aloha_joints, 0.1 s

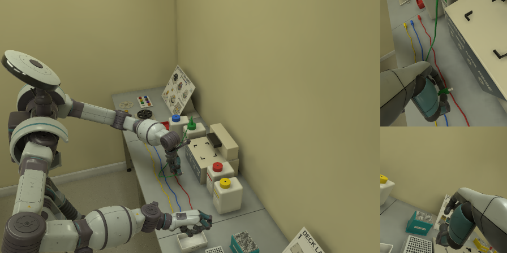R joints 78 99 -89 115 -3 -30 99, 599 -636 237, 52 -13 -84, 81 -22 54, 16, tips 24 32 133, 26 84 135, 9 54 93. L joints 66 15 -67 91 53 -104 162, 653 -104 68, 9 -54 -84, 8 -83 55, 3, tips 26 -41 133, 28 -72 135, 9 -56 78. Torso joints 549. Base. Camera 250 -1488 1394, 27 78 -56, 95 -33 0
[1.156, 0.260, -1.172, 1.586, 0.921, -1.817, 2.827, 0.02, 0.026, -0.041, 0.133, 0.028, -0.072, 0.135, 0.009, -0.056, 0.078, 1.359, 1.731, -1.557, 2.012, -0.055, -0.521, 1.726, 0.14, 0.024, 0.032, 0.133, 0.026, 0.084, 0.135, 0.009, 0.054, 0.093, 0.549, 0.000, 0.000, 0.000]

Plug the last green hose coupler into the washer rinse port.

[1.162, 0.249, -1.172, 1.556, 0.919, -1.807, 2.811, 0.00, 0.028, -0.059, 0.123, 0.030, -0.056, 0.126, 0.009, -0.056, 0.078, 1.359, 1.730, -1.557, 2.011, -0.055, -0.521, 1.726, 0.14, 0.024, 0.032, 0.134, 0.026, 0.084, 0.135, 0.009, 0.054, 0.093, 0.549, 0.000, 0.000, 0.000]
